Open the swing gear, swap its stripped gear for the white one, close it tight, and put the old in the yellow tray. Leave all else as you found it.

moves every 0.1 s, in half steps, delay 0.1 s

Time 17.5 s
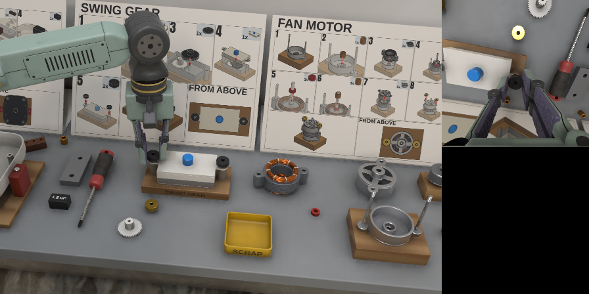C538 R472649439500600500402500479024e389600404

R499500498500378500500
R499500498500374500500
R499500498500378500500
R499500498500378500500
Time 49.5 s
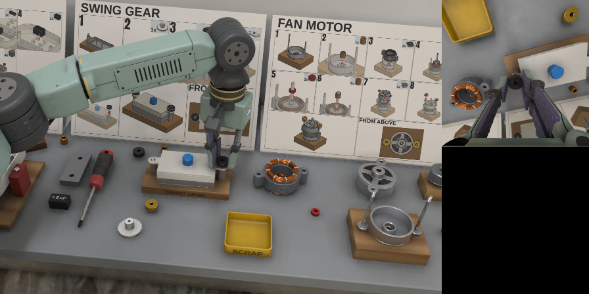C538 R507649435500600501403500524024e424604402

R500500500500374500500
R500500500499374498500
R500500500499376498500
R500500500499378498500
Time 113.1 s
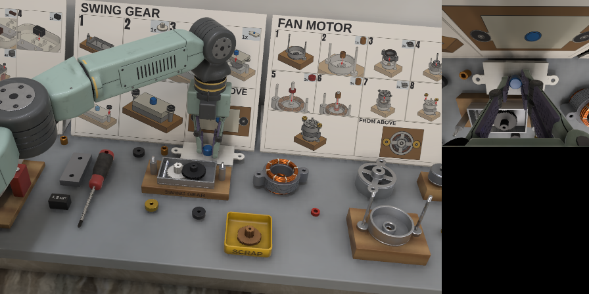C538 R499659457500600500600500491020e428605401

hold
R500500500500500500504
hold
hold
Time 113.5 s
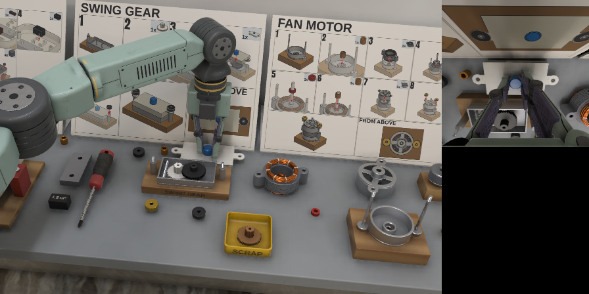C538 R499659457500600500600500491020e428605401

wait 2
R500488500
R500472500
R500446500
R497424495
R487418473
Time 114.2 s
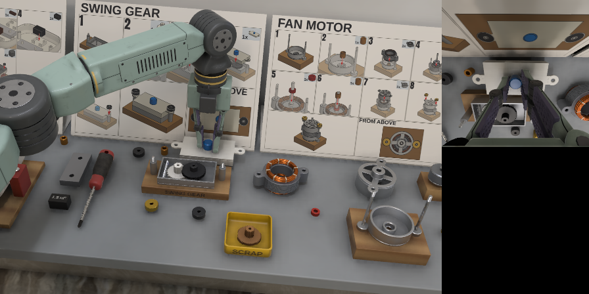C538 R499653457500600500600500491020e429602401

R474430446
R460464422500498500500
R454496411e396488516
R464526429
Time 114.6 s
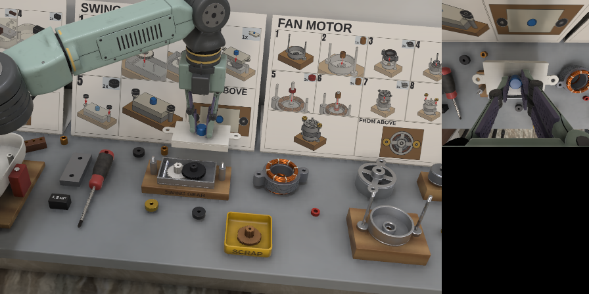C538 R495639447500600501600500492020e417594402

R480536461
R494528485
hold
R499502498
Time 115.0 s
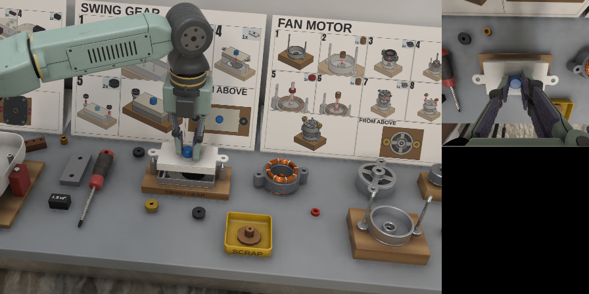C538 R489645437500600500600500492020e406595403

hold
hold
R500504500
R500508500
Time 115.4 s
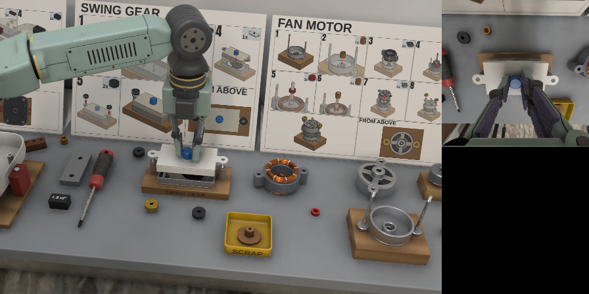C538 R489645437500600500600500492020e406595404

R501512502
R501510502
R500510500
R499510498
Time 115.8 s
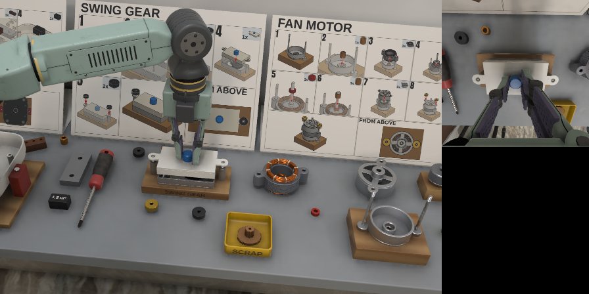C538 R489647437500600500600500492020e406596404

R500512500
R500510500
hold
hold
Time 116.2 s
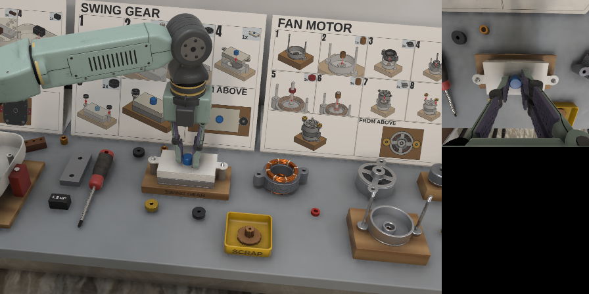C538 R489649437500600500600500492020e406597404

R500502500500500500515
hold
hold
hold
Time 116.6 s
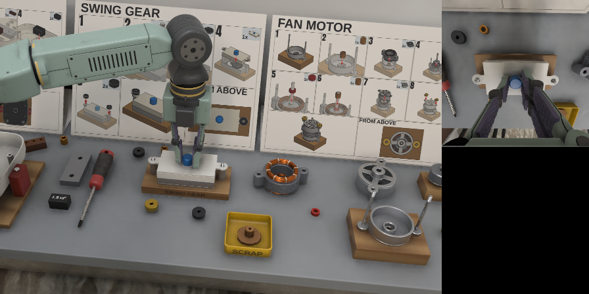C538 R489650437500600500600500492023e406597404

hold
hold
R500498500
R500488500
R501476495500498500505
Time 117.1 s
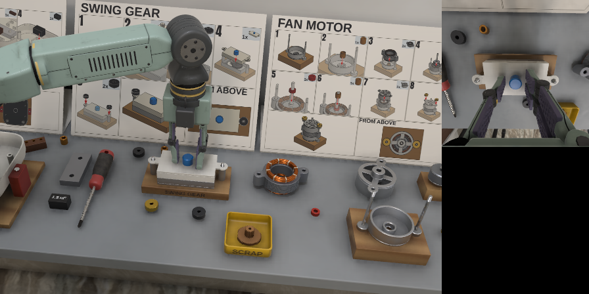C538 R489650437500600500600500492035e406597404

R507468473500486500500
R515466445500472500500
R524476417500466500500
R527498403500466500500
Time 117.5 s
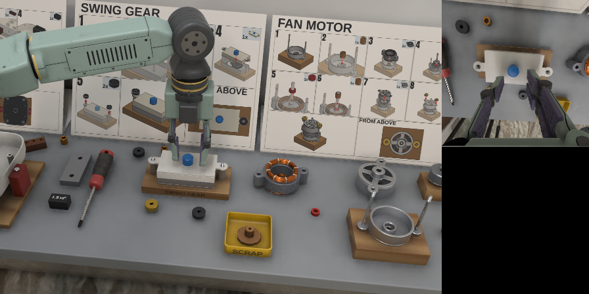C538 R491644431500600500600500502040e405594403

R524536417498466501500
R517566442498464501500
R508572470498464501500
R503558489499468498500
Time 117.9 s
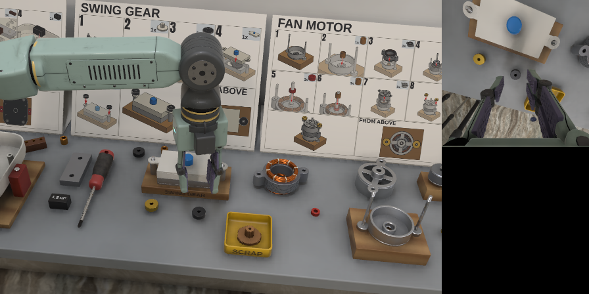C538 R496649415500600501596500527040e406592403

R499532498499480498500
hold
hold
R500500500500500500500
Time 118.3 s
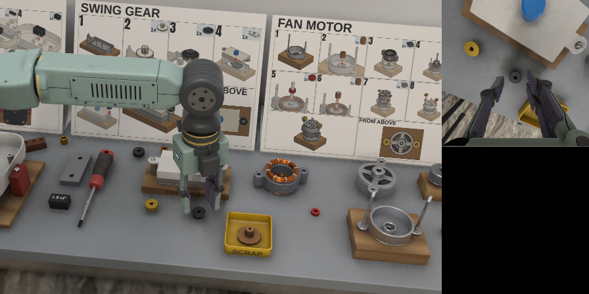C538 R496657413500600500591500542040e406595403

hold
R501502502
R500510500
R500520500
R500526500
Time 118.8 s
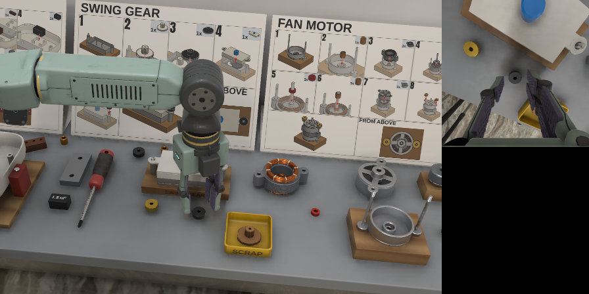C538 R496658413500600500591500542040e406595403

R500524500
R500518500
R500510500
R500504500
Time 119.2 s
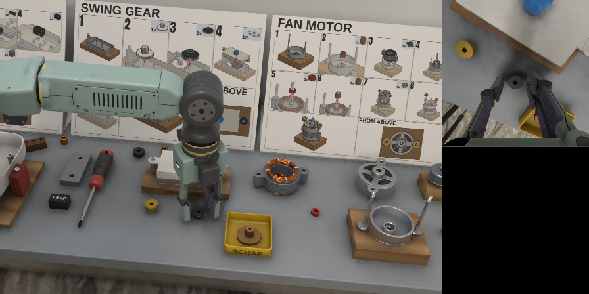C538 R496663414500600500591500542040e406598404

hold
R500500500500500500479
hold
hold
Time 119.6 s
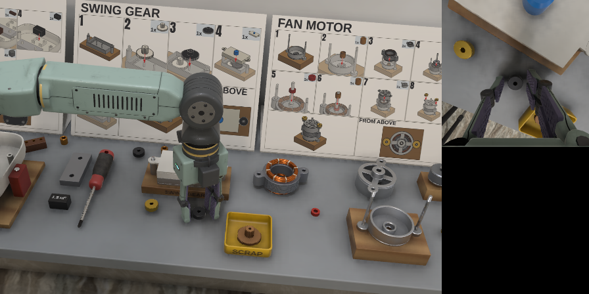C538 R496663413500600500591500542039e406598404

hold
hold
hold
hold
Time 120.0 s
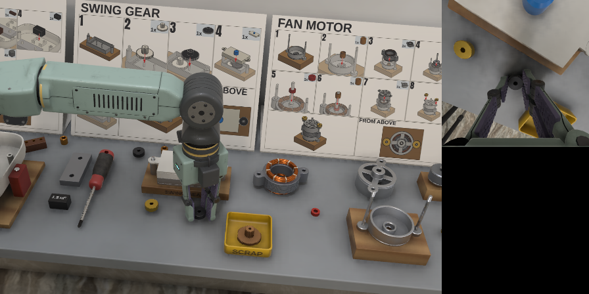C538 R496663413500600500591500542024e406598404

hold
R500488500
R500474500500496500500
R500446500500472500500
R503424505500446500500
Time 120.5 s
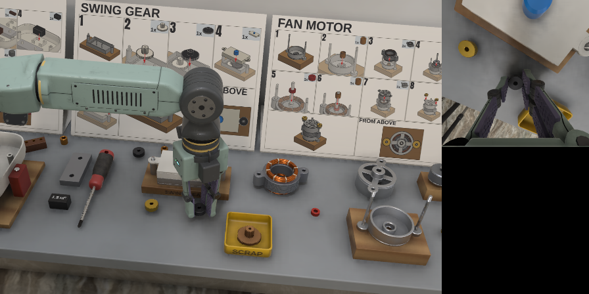C538 R496660413500600500589500545024e406597404

R513420527500436500500
R526432554500434500500
R541462580500432500500
R547490590500432500500
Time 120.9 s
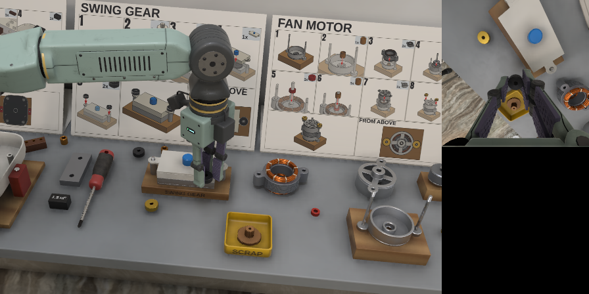C538 R500644421500600500559500581024e410588401

R538512578500434500500
R524520551503438501500
R512516525504458500500
R505508509
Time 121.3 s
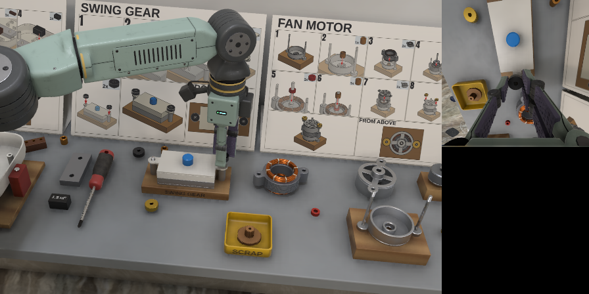C538 R507646435500600499517501599024e424591399

hold
hold
hold
R499504498
R499508498
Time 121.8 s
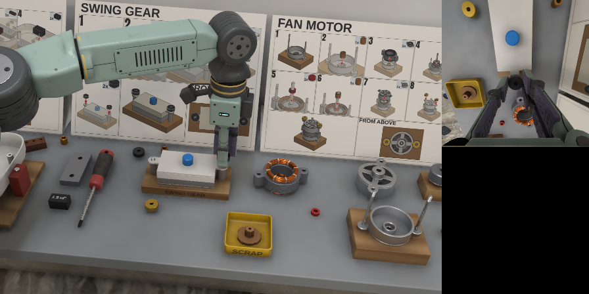C538 R507646436500600501515499599024e424591399

R500510500
R500510500
R500506500
hold
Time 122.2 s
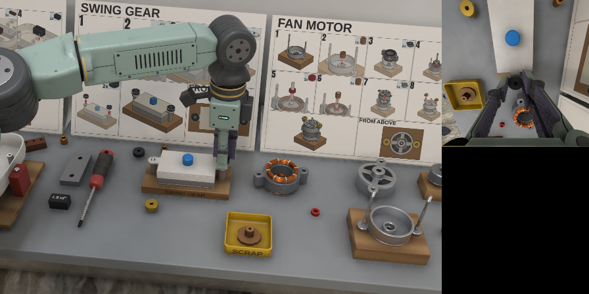C538 R507648435500600500515500599024e424592399

hold
R500502500500550500490
R500502500500600500500
R500502500500620500500
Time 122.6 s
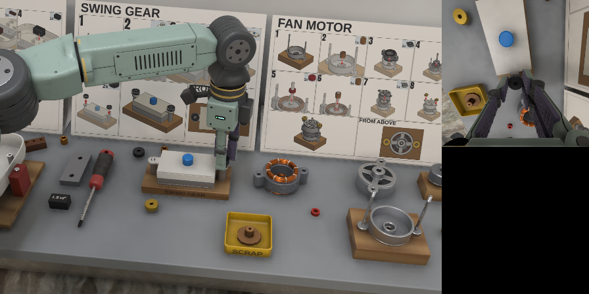C538 R507648435500600500538500593024e424592399

R500502500500622500500
R501502502500624500500
R501502502500624500500
R501502502500626500500
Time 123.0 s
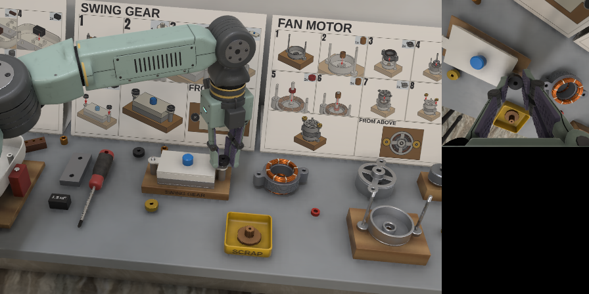C538 R507648435500600500596500529024e424595400

R501502502500622500500
R501502502500622500500
R501502502500624500500
R501502502500626500500
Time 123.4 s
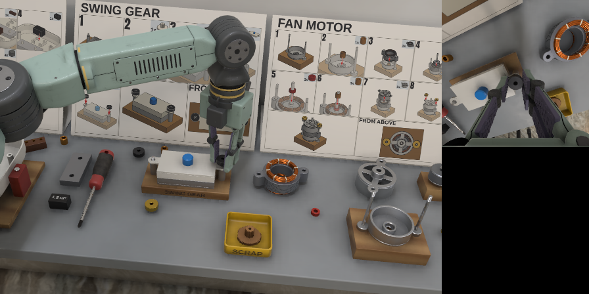C538 R507648435500600500583500444024e424597401

R500502500500624500500
R500502500500622500500
R500502500500626500500
R500502500500624500500
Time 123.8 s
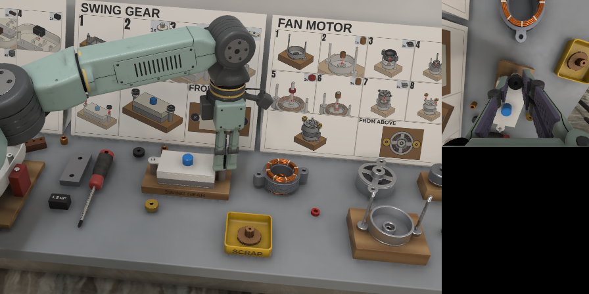C538 R507649436500600500507500400024e424599402

R500502500500624500500
R500502500500622500500
R500502500500622500500
R500502500500624500500
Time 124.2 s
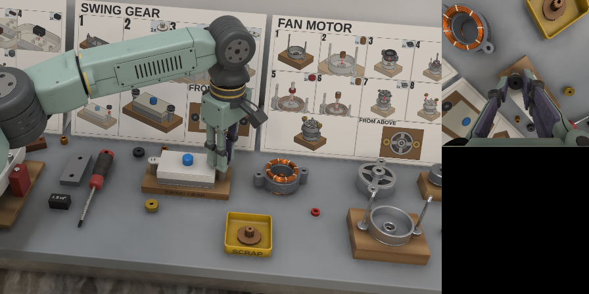C538 R507649436500600500426500432024e424601402

R500502500500624500500
R500502500500622500500
R500502500500622500500
R500502500500624500500
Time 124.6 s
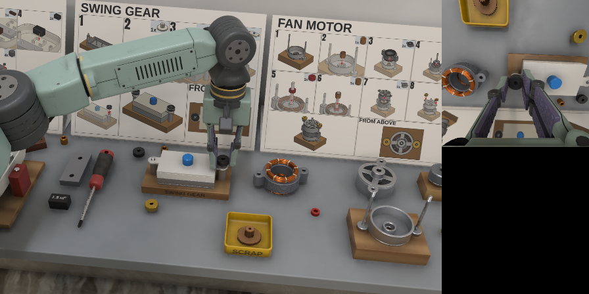C538 R507649435500600500401500515024e424602402

R500502500500618500514
R500502500500572500510
R500500500500520500500
R500498500500456500500
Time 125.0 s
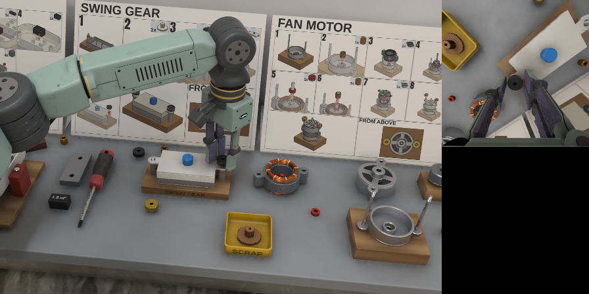C538 R507649436500600500432500573034e424603402

R500498500500406500500
R500500500500380500500
R500500500500376500500
R500500500500376500500
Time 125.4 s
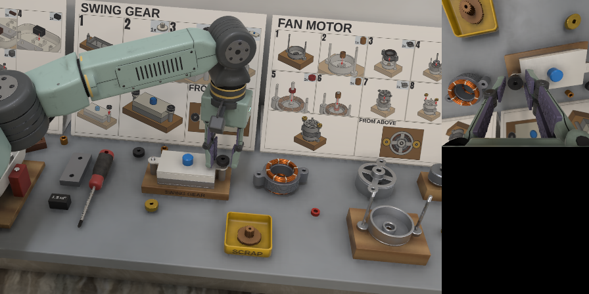C538 R507649435500600500401500515034e424602402

R500500500500376500500
R500500500500378500500e498502501
R500500500500376500500
R500500500500376500500
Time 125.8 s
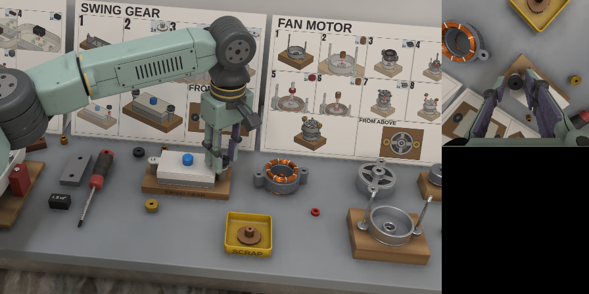C538 R507649435500600500427500432034e424602402

R500500500500378500500
R500500500500378500500
R500500500500376500500
R500500500500378500500
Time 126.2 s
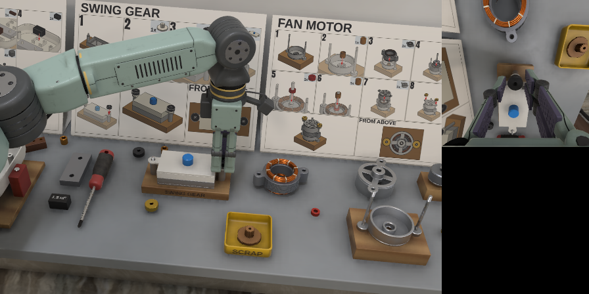C538 R507649435500600500507500400034e424601402

R498500501501378502500
R498500501501376502500
R502500499500376500500
R502500499500376500500
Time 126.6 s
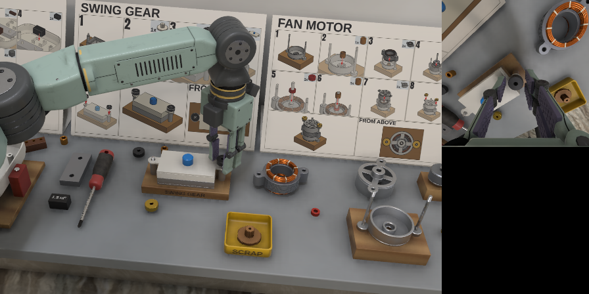C538 R507649435500600500582500443034e424599401

R500500500500376500500
R500498500500376500500
R498500501500376500500
R500500500500376500500
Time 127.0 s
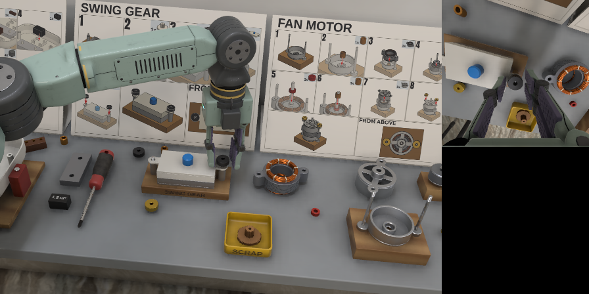C538 R507649436500600500596500529034e424597401

R500500500500378500500
R500500500500376500500
R500500500500386500481
R500500500500424500500
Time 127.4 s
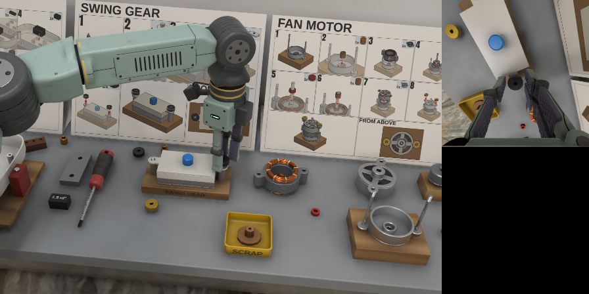C538 R507649436500600500538500592034e424594400

R502500499500468500500
R500500500
hold
hold
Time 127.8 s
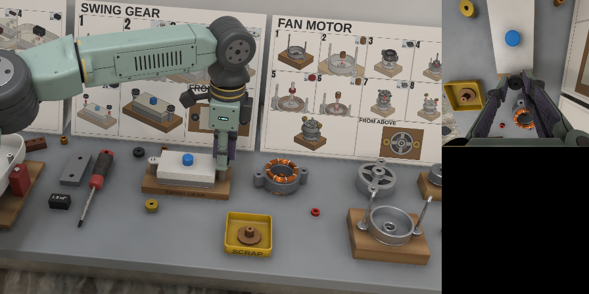C538 R507649435500600500515500599024e424593400

R500500500500550500500
R500500500500600500500
R501500502500622500500
R501500502500622500500
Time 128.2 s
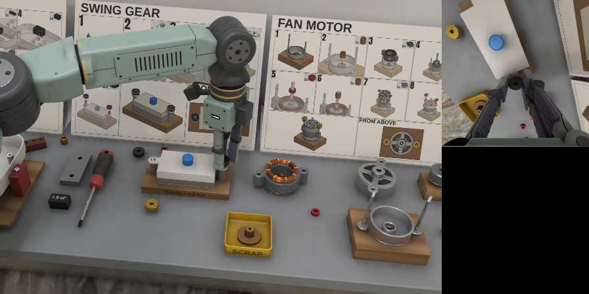C538 R507649435500600500558500582024e424594400

R501500502500622500500
R500500500500622500500
R500500500500622500500
R500500500500624500500
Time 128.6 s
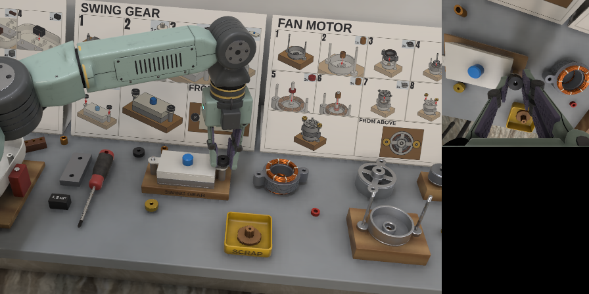C538 R507649435500600500600500507023e424596401

R500500500500626500500
R500500500500624500500
R500500500500622500500
R500500500500626500500
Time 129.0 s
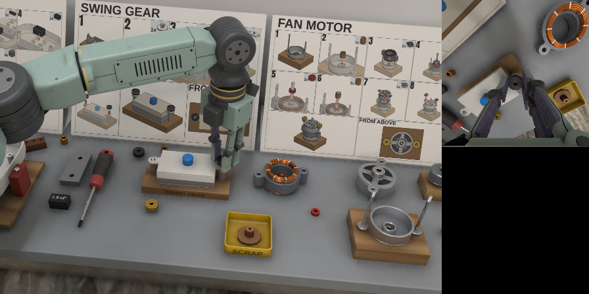C538 R507649435500600500567500426023e424598401

R500500500500622500500
R500500500500626500500
R500500500498624501500
R500500500498622501500
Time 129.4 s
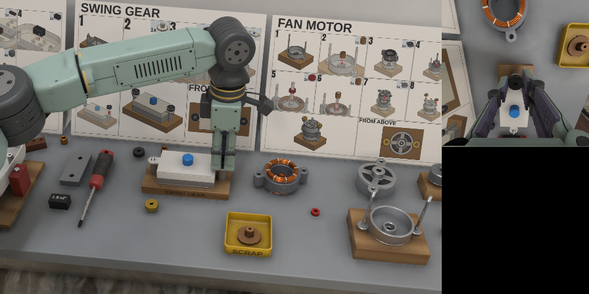C538 R507649436500600500483500401023e424600402

R500500500500622500500
R500500500500624500500
R500500500500624500500
R500500500500624500500
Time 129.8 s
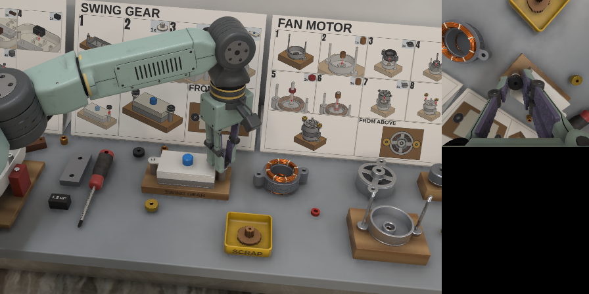C538 R507649435500600500412500452023e424602402

R500500500500622500500
R500500500500622500500
R500500500500622500500
R500500500500616500515
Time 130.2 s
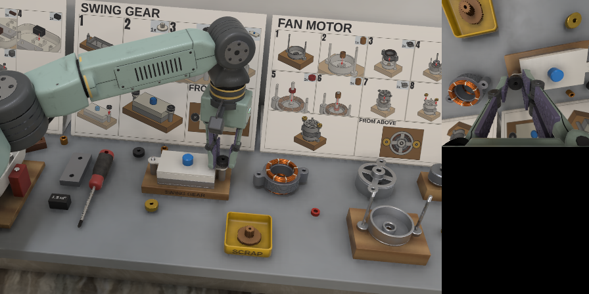C538 R507649435500600500408500538023e424603402

R500500500500574500510
R500500500500522500500
R500500500500456500500
R500500500500406500500
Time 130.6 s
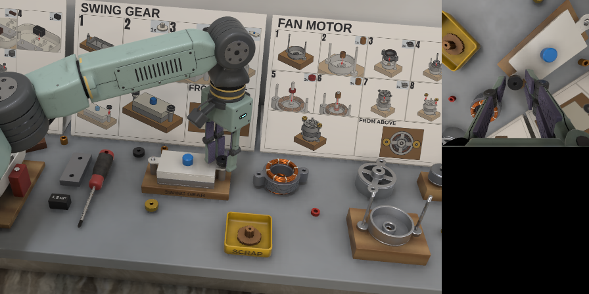C538 R507649435500600500429500570034e424603402

R500500500500380500500
R500500500500376500500
R500500500500376500500
R500500500500376500500e500504500
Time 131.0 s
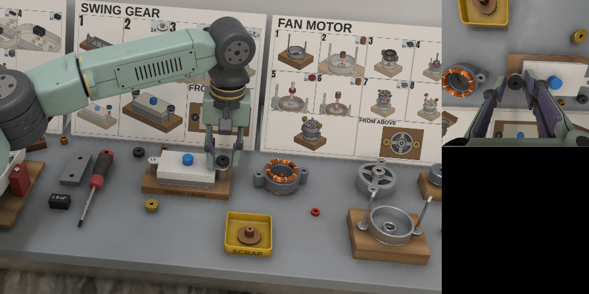C538 R507649435500600500400500493034e424602402

R500500500500378500500
R500500500500376500500
R500500500500374500500
R500500500500376500500
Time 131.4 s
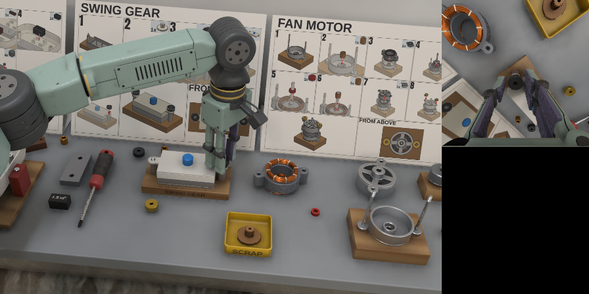C538 R507649436500600500443500418034e424602402

R500500500500378500500
R500500500500376500500
R500500500500376500500
R500500500500376500500
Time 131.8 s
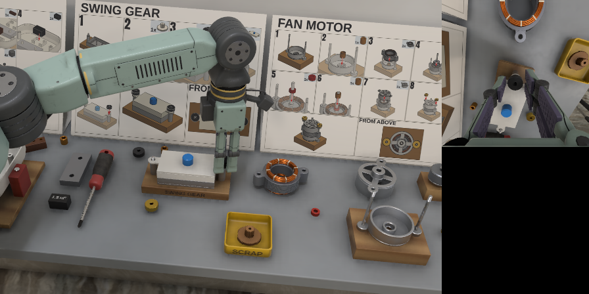C538 R507649435500600500528500404034e424601402

R500500500500378500500
R500500500500376500500
R500498500500376500500
R500498500500378500500
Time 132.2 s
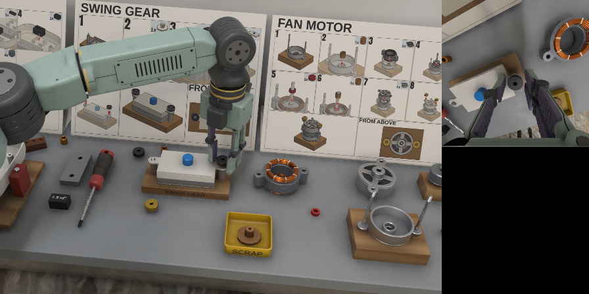C538 R507649435500600500592500462034e424599401

R500500500500374500500
R500500500500378500500
R500500500500378500500
R500500500500378500500
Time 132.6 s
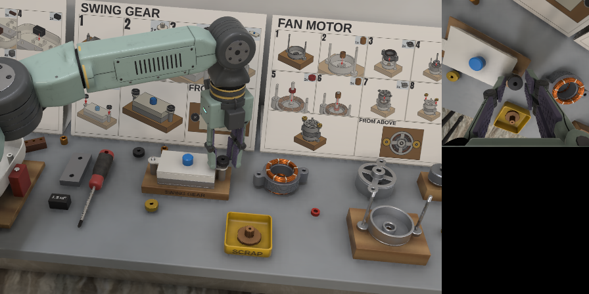C538 R507649436500600500588500548034e424597401

R500500500500374500500
R500500500500384500481
R500500500500424500500
R500500500500468500500
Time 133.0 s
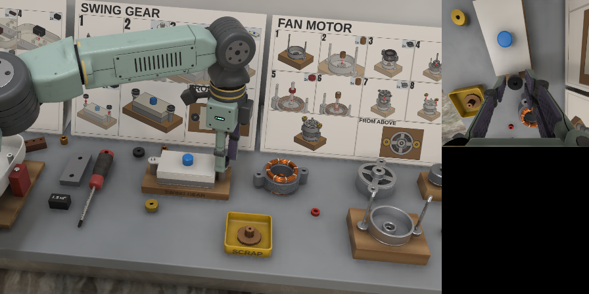C538 R507649436500600500522500598031e424594400

hold
hold
hold
hold
